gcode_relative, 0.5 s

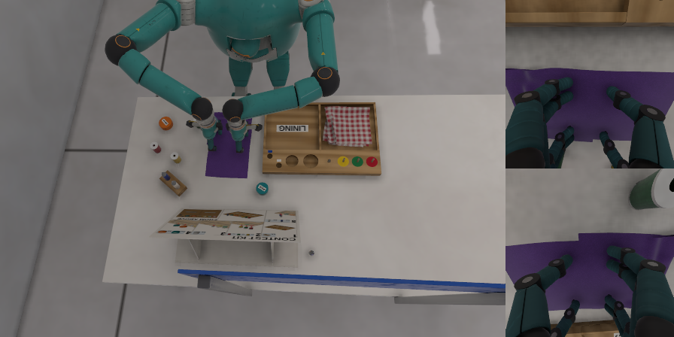R 497 -125 17, -1 0 -100, -100 5 1, 50, tips 0 -34 145, 12 33 146, -12 33 146. L 503 -22 17, -1 0 -100, 100 -5 -1, 49, tips 0 34 145, 12 -32 146, -12 -32 146. Base. Camera 1066 159 1216, -35 -10 -93, -5 99 -9

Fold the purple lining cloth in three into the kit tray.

T1 G91 G1 X0.0 Y0.0 Z0.0 A0.0 B0.0 C0.0 S35.5
T1 M100 (thumb) 0.0 7.9 -0.1
T1 M100 (index) 0.0 -8.2 -0.1
T1 M100 (middle) 0.0 -8.3 0.0
T2 G91 G1 X0.0 Y0.0 Z0.0 A0.0 B0.0 C0.0 S36.2
T2 M100 (thumb) 0.0 -6.8 0.1
T2 M100 (index) 0.0 6.7 -0.7
T2 M100 (middle) 0.0 6.9 0.0
